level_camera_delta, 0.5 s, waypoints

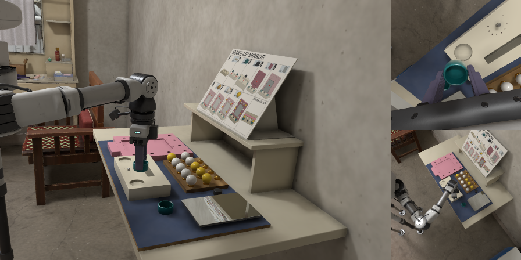R -130 374 892, 1 100 -1, 3 1 100, 43. Base. Camera 501, 2 28 96, 100 -7 0

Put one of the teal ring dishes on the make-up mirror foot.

R485541524501500501496 B500500500
